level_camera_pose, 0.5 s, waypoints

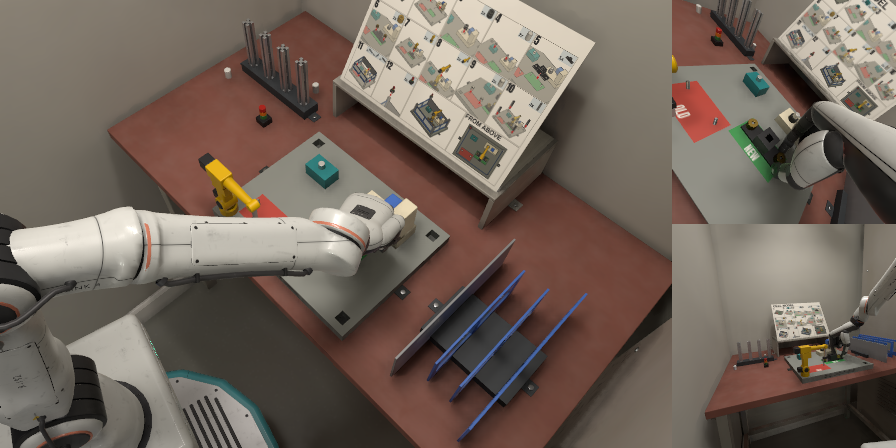R 37 906 509, 1 100 1, 42 -1 91, 8, tips 21 46 177, 22 87 178, 9 62 105, -14 57 94, -31 56 85. Base. Camera 956, 0 85 53, 100 0 0
R509726377501600501542499591008t500500500i500500500m500500500r500500500l500500500 B500500500

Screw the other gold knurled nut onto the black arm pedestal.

R509726377501600500542500591000t502529491i504473491m500499495r500501496l501501497
